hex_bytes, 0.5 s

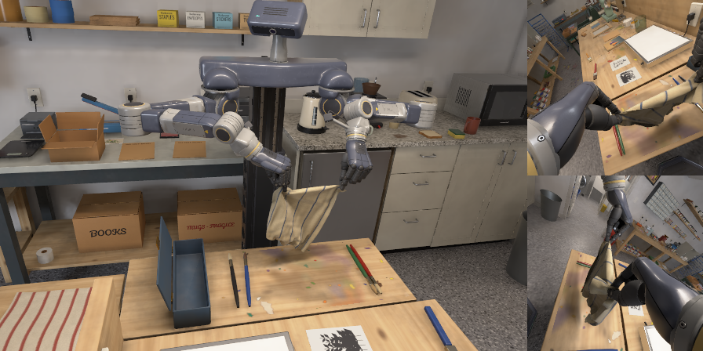R 76 504 956, 21 98 3, 97 -20 -16, 0, tips 15 42 125, 16 56 127, 7 45 63, -10 43 56, -22 42 51. L 262 503 987, -25 97 -5, -20 0 98, 0, tips 14 -39 125, 17 -51 126, 6 -45 63, -10 -43 56, -22 -42 51. Base. Camera 777, 2 44 90, 100 -5 0

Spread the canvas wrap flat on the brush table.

A0369B9AB800800800FEF8008008008008008008008008008008008008008008007BE9D6962800800800FFF800800800800800800800800800800800800800800800800800800
